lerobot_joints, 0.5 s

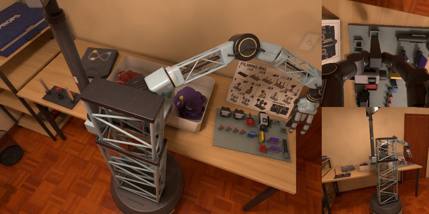R joints 48 67 -38 58 39 65 90, 433 -798 166, 0 0 -100, -99 -12 0, 14, tips 0 -20 175, 30 96 176, 0 18 177, -30 96 175. Torso joints 579. Base. Camera -507 -310 1181, 57 22 -79, 36 -93 0
{"j1.pos": 48.0, "j2.pos": 67.1, "j3.pos": -38.4, "j4.pos": 58.5, "j5.pos": 39.0, "j6.pos": 65.5, "j7.pos": 89.6, "grip.pos": 9, "thumb_x.pos": 0.0, "thumb_y.pos": -19.9, "thumb_z.pos": 175.3, "index_x.pos": 30.3, "index_y.pos": 95.6, "index_z.pos": 175.7, "middle_x.pos": 0.0, "middle_y.pos": 17.6, "middle_z.pos": 177.4, "ring_x.pos": -30.3, "ring_y.pos": 95.9, "ring_z.pos": 175.5, "t1.pos": 579.4, "forward.pos": 0.0, "left.pos": 0.0, "turn_left.pos": 0.0}

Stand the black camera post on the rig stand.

{"j1.pos": 48.0, "j2.pos": 66.7, "j3.pos": -38.7, "j4.pos": 57.9, "j5.pos": 38.7, "j6.pos": 66.5, "j7.pos": 89.8, "grip.pos": 0, "thumb_x.pos": 0.0, "thumb_y.pos": -7.3, "thumb_z.pos": 170.2, "index_x.pos": 30.3, "index_y.pos": 96.2, "index_z.pos": 175.6, "middle_x.pos": 0.0, "middle_y.pos": -2.5, "middle_z.pos": 168.7, "ring_x.pos": -30.3, "ring_y.pos": 95.8, "ring_z.pos": 175.5, "t1.pos": 579.3, "forward.pos": 0.0, "left.pos": 0.1, "turn_left.pos": 0.0}
